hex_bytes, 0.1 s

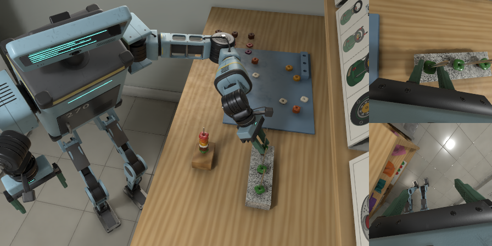R -421 812 453, 0 100 0, -78 0 -62, 110. L 236 973 720, 51 82 -27, -46 0 -89, 33. Base. Camera 1055, -3 76 65, 100 4 0

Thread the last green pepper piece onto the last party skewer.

8008008008008008000007EE7FF824800800800C84800800800
